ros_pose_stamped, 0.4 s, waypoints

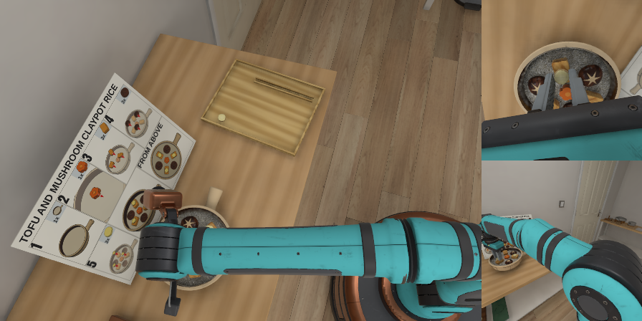R 722 144 95, 1 -1 -100, 91 42 0, 23. Camera 528 192 898, 17 -37 -91, -97 -25 -8
pose: {position: {x: 0.7217, y: 0.1439, z: 0.0953}, orientation: {x: 0.537, y: 0.844, z: -0.001, w: 0.004}}
gripper: {position: 0.0231}

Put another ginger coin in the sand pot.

pose: {position: {x: 0.7216, y: 0.1449, z: 0.0872}, orientation: {x: 0.537, y: 0.844, z: -0.001, w: 0.005}}
gripper: {position: 0.0208}
